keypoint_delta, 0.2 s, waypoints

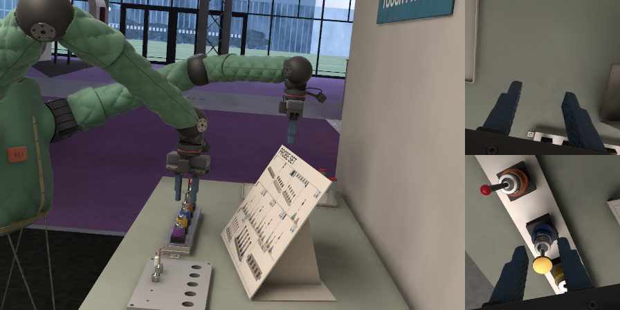R -94 436 1618, 0 100 0, 97 0 -25, 34. L 202 283 1834, 0 100 0, -4 0 -100, 46. Base. Camera 1375, 1 19 98, 100 -8 0

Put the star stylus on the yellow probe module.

R500463492498500486501499514 L500500500 B500500500
